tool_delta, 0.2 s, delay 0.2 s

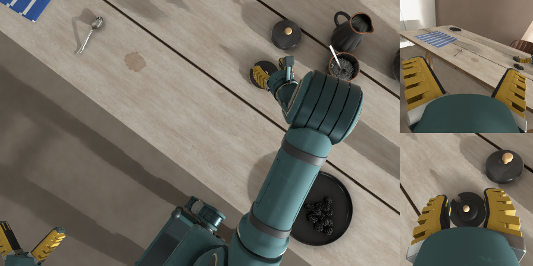R 187 1027 310, -23 63 74, 95 0 30, 51. L -374 817 -98, 9 7 99, 100 -2 -9, 87. Camera 1103, -1 99 12, 100 1 0

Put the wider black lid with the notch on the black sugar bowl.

R496499505499499500499 L500500500500500500501
